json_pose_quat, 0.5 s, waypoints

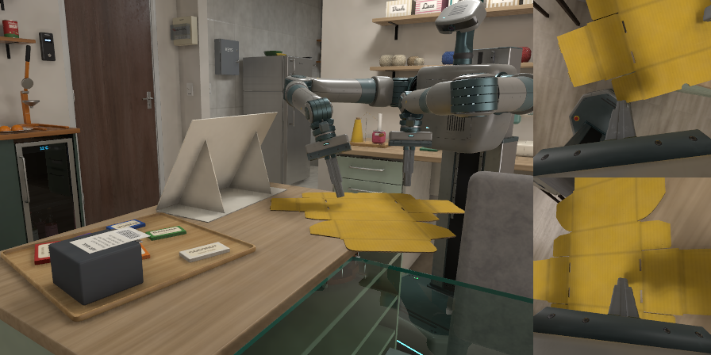R 621 -23 36, -3 36 -93, 64 -71 -30, 0. L 353 19 41, 9 8 -99, 68 -73 1, 0. Base. Camera 1507 824 345, -57 -79 -21, -81 59 0
{"right": {"position": [0.621, -0.023, 0.036], "rotation": [0.178, -0.923, -0.337, -0.047], "gripper": 0.000}, "left": {"position": [0.353, 0.019, 0.041], "rotation": [0.019, -0.929, -0.365, -0.056], "gripper": 0.000}, "base": [0.000, 0.000, 0.000]}

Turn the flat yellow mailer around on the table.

{"left": {"position": [0.339, -0.001, 0.024], "rotation": [0.022, -0.919, -0.390, -0.047]}}
